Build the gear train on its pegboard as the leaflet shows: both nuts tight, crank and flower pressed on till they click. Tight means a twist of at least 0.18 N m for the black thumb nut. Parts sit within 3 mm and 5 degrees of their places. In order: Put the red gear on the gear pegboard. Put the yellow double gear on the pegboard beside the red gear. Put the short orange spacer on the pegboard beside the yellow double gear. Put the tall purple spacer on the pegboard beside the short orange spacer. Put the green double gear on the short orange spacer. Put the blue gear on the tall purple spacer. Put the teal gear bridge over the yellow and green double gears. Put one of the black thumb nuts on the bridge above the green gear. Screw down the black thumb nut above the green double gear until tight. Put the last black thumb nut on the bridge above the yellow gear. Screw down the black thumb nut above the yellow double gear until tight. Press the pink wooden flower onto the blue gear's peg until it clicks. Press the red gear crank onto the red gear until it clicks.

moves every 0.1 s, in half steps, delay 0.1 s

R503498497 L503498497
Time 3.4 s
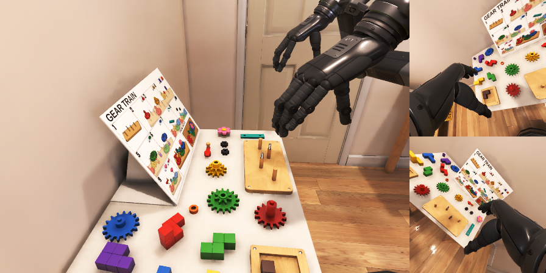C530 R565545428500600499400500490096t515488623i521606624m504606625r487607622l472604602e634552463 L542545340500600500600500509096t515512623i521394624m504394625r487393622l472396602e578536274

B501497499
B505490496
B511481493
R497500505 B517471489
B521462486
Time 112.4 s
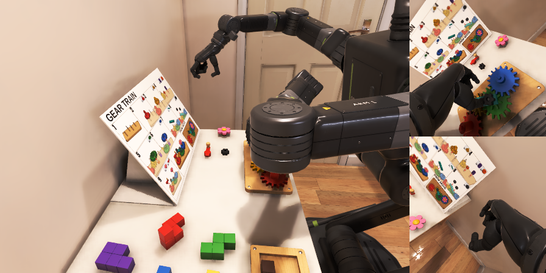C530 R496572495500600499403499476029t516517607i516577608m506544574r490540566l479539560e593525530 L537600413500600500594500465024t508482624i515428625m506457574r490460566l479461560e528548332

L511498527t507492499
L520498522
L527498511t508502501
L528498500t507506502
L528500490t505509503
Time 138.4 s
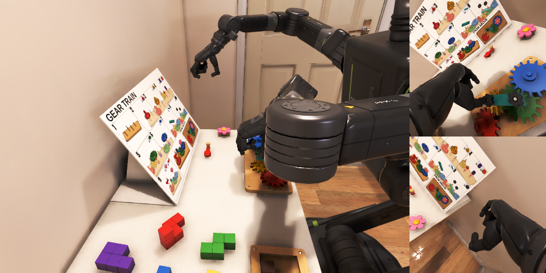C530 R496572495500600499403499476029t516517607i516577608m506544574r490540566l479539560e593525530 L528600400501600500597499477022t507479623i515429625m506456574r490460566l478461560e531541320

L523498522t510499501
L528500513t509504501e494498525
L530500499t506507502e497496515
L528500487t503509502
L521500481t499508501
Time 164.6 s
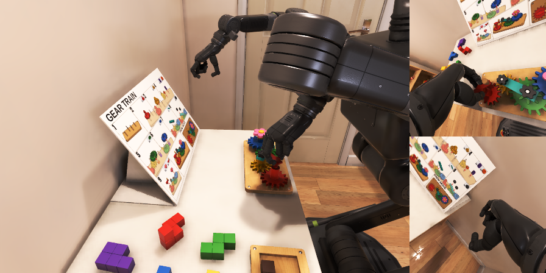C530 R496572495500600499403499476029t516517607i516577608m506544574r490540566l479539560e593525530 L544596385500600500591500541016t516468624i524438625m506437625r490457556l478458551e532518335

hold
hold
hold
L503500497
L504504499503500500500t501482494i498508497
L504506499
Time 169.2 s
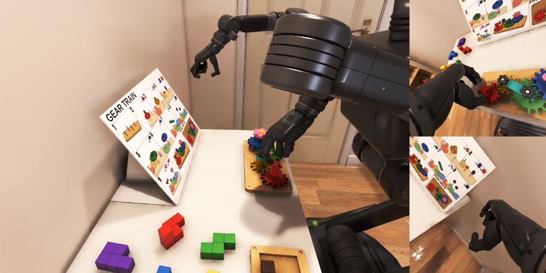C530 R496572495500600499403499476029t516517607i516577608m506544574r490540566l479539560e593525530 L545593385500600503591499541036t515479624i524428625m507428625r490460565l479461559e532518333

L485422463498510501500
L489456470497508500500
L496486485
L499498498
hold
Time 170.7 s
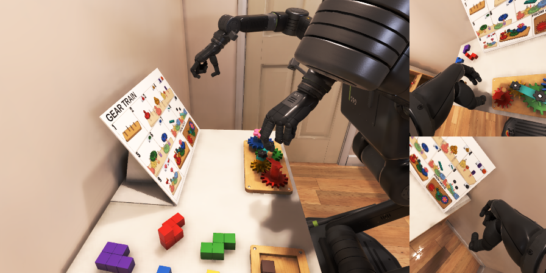C530 R496572495500600499403499476029t516517607i516577608m506544574r490540566l479539560e593525530 L542580379500600502593499536036t515479624i524427625m507428625r490460566l478461560e540509319

done
